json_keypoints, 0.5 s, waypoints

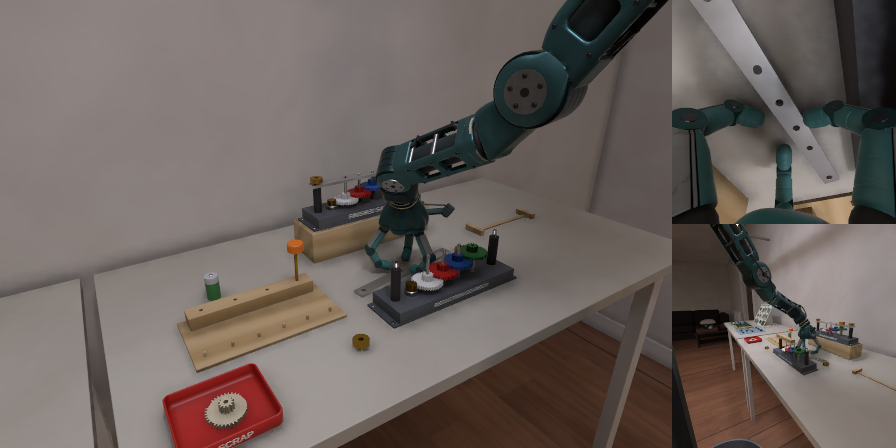R 512 83 805, 0 0 -100, -68 73 0, 44, tips 0 -31 136, 26 15 136, -26 15 136. Base. Camera -151 546 1257, 83 -39 -40, -44 -90 -3
{"arm": {"points": [511.5, 82.8, 925.2, 533.7, 59.6, 805.1, 489.8, 106.7, 805.2], "thumb": [0.0, -30.9, 136.1], "index": [26.3, 15.2, 136.0], "middle": [-26.3, 15.2, 135.9]}, "base": [0.0, 0.0, 0.000]}

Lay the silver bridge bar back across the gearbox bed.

{"arm": {"points": [511.2, 82.7, 918.7, 533.5, 59.3, 798.7, 489.4, 106.6, 798.8], "thumb": [0.0, -30.8, 136.1], "index": [26.5, 15.4, 136.2], "middle": [-26.5, 15.4, 136.1]}}
